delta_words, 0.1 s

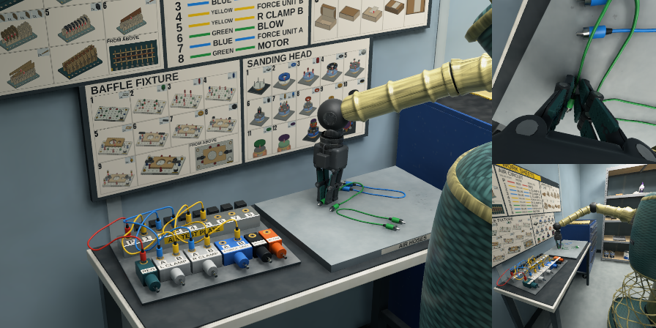R 210 886 1766, -5 100 -7, 77 -1 -64, 12. Base. Camera 931, -1 41 91, 100 2 0

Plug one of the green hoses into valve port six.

R right 1 up 11 tipnear 1 cw 2 close 12 B500500500
